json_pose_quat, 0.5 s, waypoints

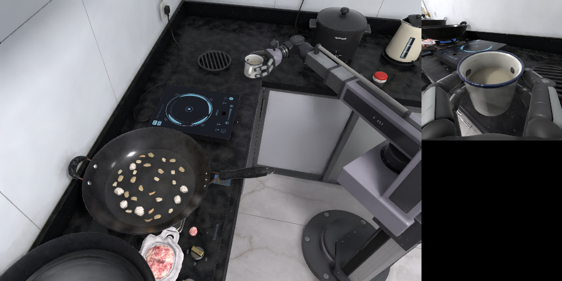R 767 179 90, 14 97 -21, 99 -14 0, 70, tips 18 -44 146, 18 42 147, -18 44 146, -18 -45 146. Camera -148 974 974, 55 -33 -77, -53 -85 -2
{"arm": {"position": [0.767, 0.179, 0.090], "rotation": [0.411, -0.587, -0.510, -0.476], "gripper": 0.070, "thumb": [0.018, -0.044, 0.146], "index": [0.018, 0.042, 0.147], "middle": [-0.018, 0.044, 0.146], "ring": [-0.018, -0.045, 0.146]}}

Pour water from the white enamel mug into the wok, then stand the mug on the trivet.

{"arm": {"position": [0.766, 0.179, 0.132], "rotation": [0.411, -0.588, -0.510, -0.475], "gripper": 0.055, "thumb": [0.018, -0.011, 0.139], "index": [0.018, -0.009, 0.127], "middle": [-0.018, -0.009, 0.127], "ring": [-0.018, 0.010, 0.127]}}
